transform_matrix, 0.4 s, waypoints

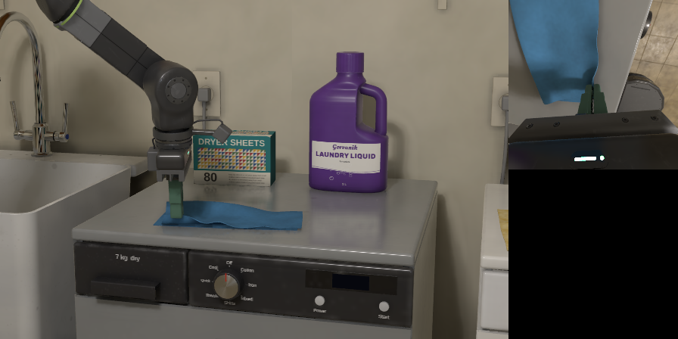R 461 364 882, -3 13 -99, 22 -97 -14, 2. Camera 984 -994 1248, -27 94 -20, 96 27 0
matrix: 0.975 0.222 -0.028 0.461 0.224 -0.965 0.133 0.364 0.002 -0.136 -0.991 0.882; gripper: 0.002

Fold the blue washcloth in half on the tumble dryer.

matrix: 0.975 0.222 -0.033 0.460 0.224 -0.962 0.153 0.364 0.002 -0.157 -0.988 0.885
